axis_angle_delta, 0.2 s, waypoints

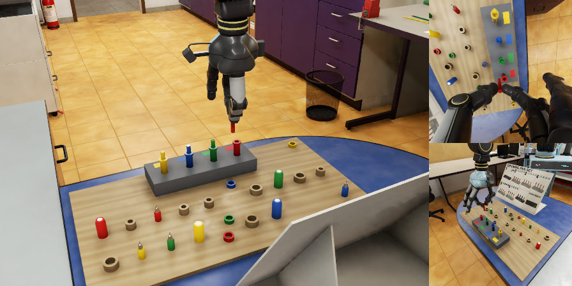R 645 -369 173, 4 -5 -100, 64 -76 7, 4, tips 0 -16 175, 30 95 176, 0 12 177, -30 95 176. Camera 254 378 566, 44 -75 -49, -87 -49 -3

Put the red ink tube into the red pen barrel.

position: 0.2 -1.9 -0.5; rotation: -0.01 -0.02 1.00 9.3; gripper: 0.0; thumb: 0.0 0.7 -0.2; index: 0.0 0.0 0.0; middle: 0.0 -0.9 -0.4; ring: 0.0 0.0 0.0
